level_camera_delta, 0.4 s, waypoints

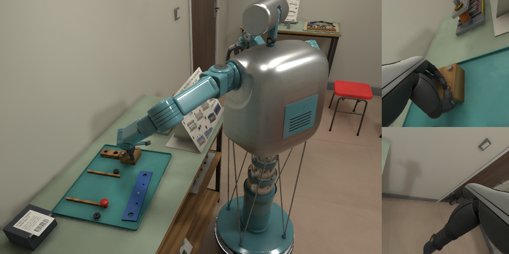R 234 655 1623, 0 100 0, -50 0 86, 96, tips 15 -12 123, 21 106 124, 4 106 125. L -301 854 1017, -2 100 5, 33 5 -94, 4, tips 18 -33 106, 19 -58 107, 6 -45 63. Base. Camera 898, -2 57 82, 100 3 0

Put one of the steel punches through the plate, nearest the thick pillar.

R500500500 L500440502500500500497t500497498i501505498m500500500 B500500500
